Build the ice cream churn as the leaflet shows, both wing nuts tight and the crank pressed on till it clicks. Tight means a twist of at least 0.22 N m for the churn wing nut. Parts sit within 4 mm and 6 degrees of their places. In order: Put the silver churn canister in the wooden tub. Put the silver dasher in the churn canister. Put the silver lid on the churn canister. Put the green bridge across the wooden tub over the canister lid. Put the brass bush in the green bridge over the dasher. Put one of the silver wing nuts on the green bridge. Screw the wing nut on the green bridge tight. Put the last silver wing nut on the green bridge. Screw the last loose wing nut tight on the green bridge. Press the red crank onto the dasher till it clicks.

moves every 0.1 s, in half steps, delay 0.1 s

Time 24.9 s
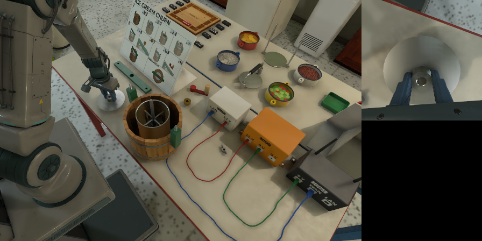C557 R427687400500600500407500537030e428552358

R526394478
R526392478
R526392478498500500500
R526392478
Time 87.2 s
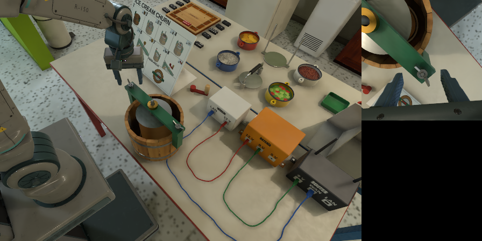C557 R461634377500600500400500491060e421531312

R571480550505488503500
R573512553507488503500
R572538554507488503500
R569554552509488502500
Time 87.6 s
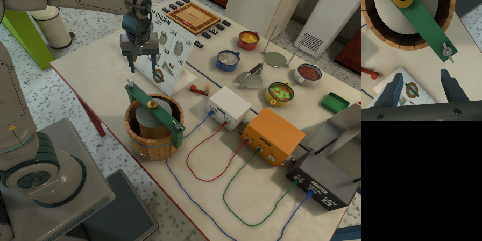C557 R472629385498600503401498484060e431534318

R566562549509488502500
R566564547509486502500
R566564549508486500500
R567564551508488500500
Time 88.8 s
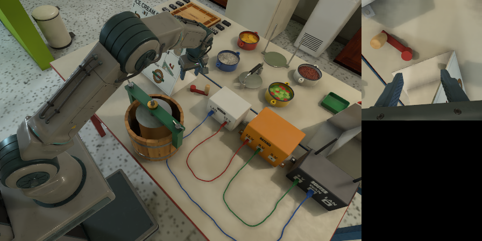C557 R516669419489598519410498456060e477573343

R520540518504496499500
R506528507
R500512502
R500504500
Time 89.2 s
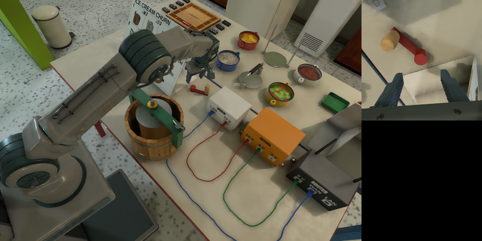C557 R522678423488597521412499452060e482583347

hold
hold
R500520500
R500544502
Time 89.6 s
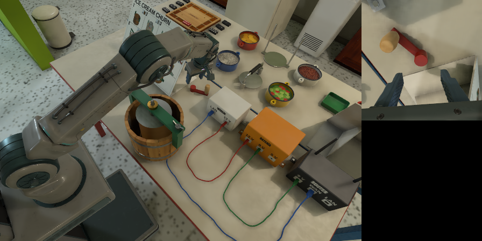C557 R522679423488597521412500453060e482583347

R498558502
R500556502502502498500
R500544500
R500528500500500500500
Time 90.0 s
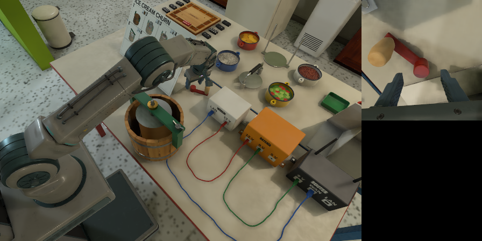C557 R522690424489597522412500453060e484589349

R500514500
hold
hold
R500500500500500500460
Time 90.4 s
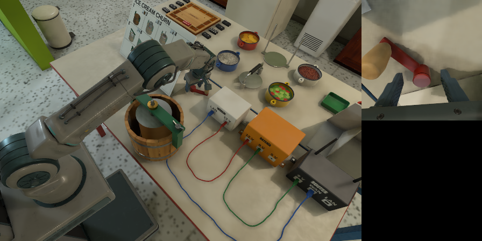C557 R521694424489597521412500453060e484591349

R500500500500500500460
R500500500500500500460
R500500500500500500473
hold
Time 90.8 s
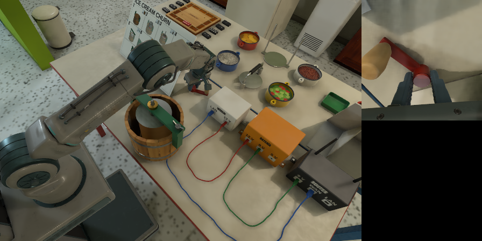C557 R521694424489597521412500453027e484591349

hold
R497476495
R493450487500502500500
R480428466500508500500
R467420446500510500500
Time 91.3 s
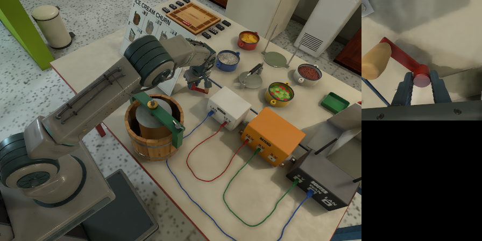C557 R520687422489597522411500454027e483587348

R461416437500512500500
R459416435498512500500
R458418434498512500500
R458416434498512500500
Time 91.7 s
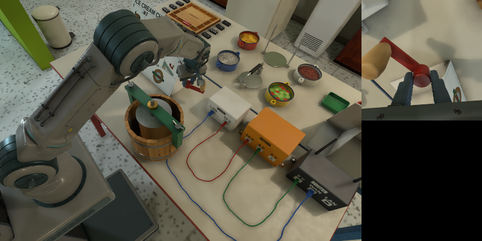C557 R513672410492597523408501462027e476566336

R458416434498512502500
R459418435500512502500
R461418435500512500500
R461416435498512500500
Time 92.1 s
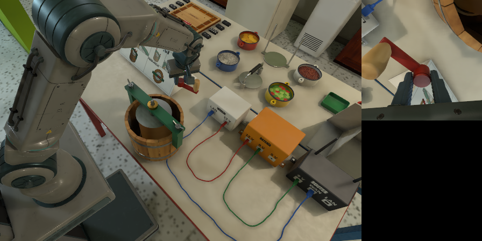C557 R504652394494597523404501471027e462549324

R459416435498512502500
R459416435500512502500
R458416434500512502500
R458420434498512500500
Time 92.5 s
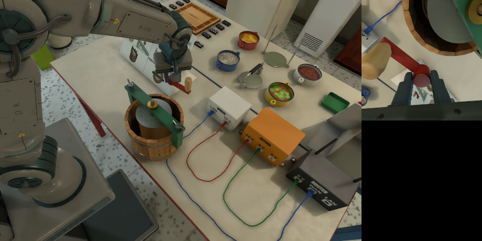C557 R496633380496597524402501481027e444537312

R455436426498512500500
R449454419500512502500
R452480423500510502500
R459502437500508500500
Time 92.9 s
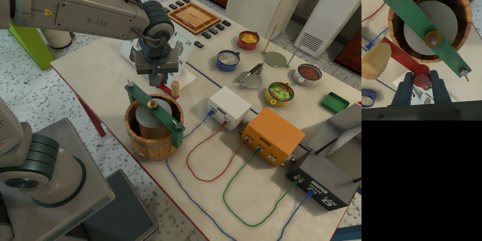C557 R486621363498597525401501490027e421531306

R477518462
R490522484
R499516494
hold
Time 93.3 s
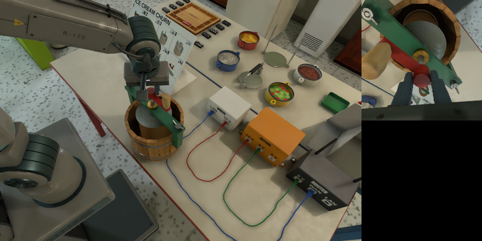C557 R481625356498597524400500492027e411530304

hold
hold
hold
hold
R502512500
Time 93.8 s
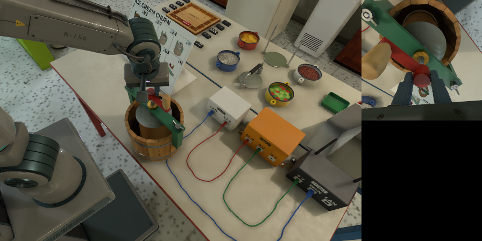C557 R481625356499597524400500492027e412530304

R504524499498498502500
R503528497
R502524498500500500500
R498520498
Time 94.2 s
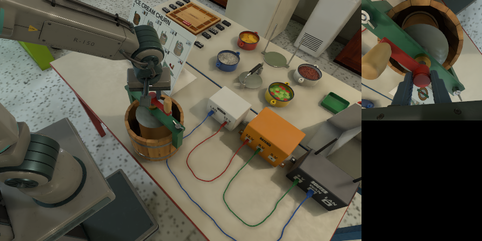C557 R482630356497597524400499491027e415530304

R498520500
R500518502
R500516500
hold
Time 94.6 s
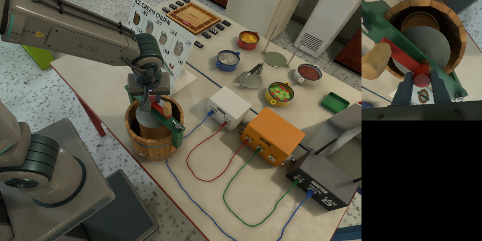C557 R482634356498597524400500492027e417530305

R500506500
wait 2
R500498502
R500494502
R500492500
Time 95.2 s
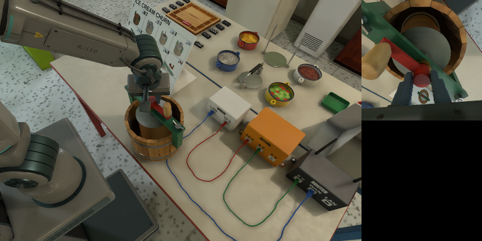C557 R482634356498597524400500492027e417530305

hold
hold
hold
R500502500
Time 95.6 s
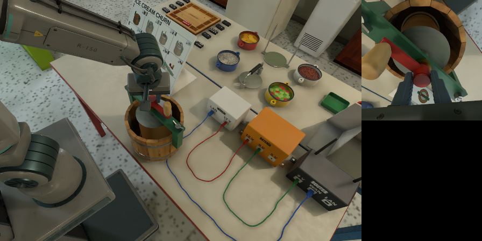C557 R482633356498597524400500492027e417530305

R500504500500500500533
hold
R500500500
hold
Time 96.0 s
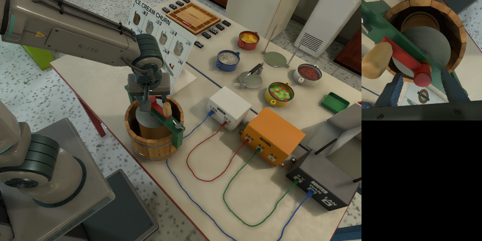C557 R482634356498597524400500492060e418530305

R500498500
R500478500
R500454500
R495428497
R490410492
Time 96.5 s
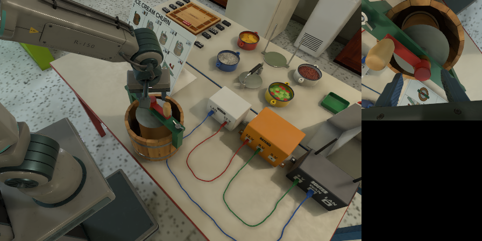C557 R482631356498597524400500492060e415530304

R473408481
R461416472e418506500
R456432469
R461450472
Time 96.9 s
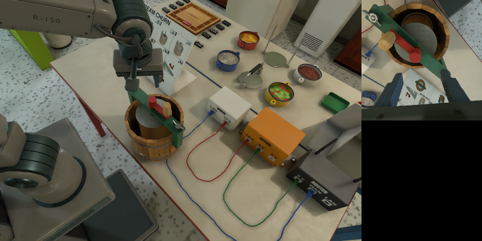C557 R477610352498597524400500491060e399530303

R471468480
R483482487
R492492494
hold
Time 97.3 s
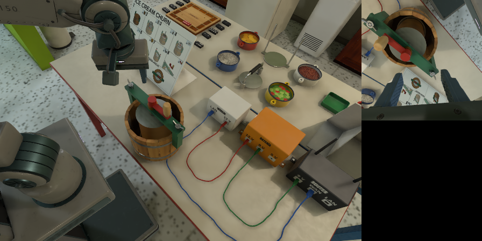C557 R471602348498597524400500491060e389532303

hold
hold
hold
hold
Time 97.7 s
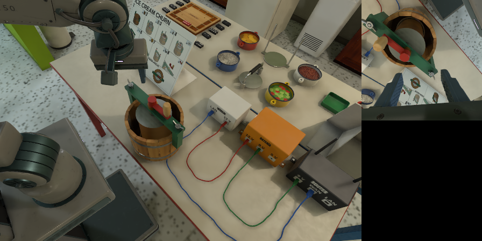C557 R470602347498597524400500491060e389532303

hold
hold
hold
hold
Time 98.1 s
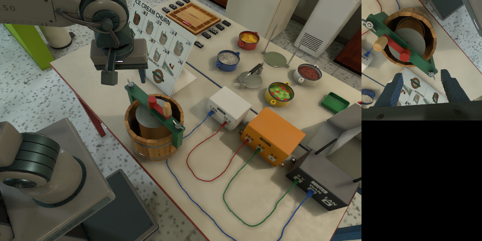C557 R470602347498597524400500491060e389532303

done
